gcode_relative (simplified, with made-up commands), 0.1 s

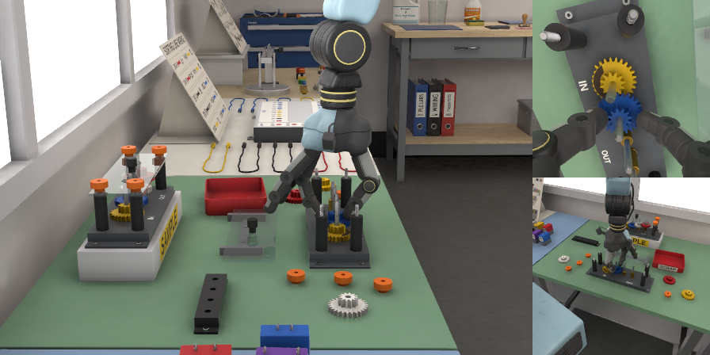R 550 101 61, 1 0 -100, 100 1 1, 31, tips 0 -27 176, 30 108 169, 0 27 178, -30 107 170. Base. Camera 284 1317 462, 29 -92 -27, -95 -30 -1

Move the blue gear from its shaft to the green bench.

G91 G1 X0.0 Y0.0 Z8.3 A0.0 B0.0 C0.0 S16.1
M100 (index) 0.0 -2.8 1.5
M100 (ring) 0.0 -5.1 2.9
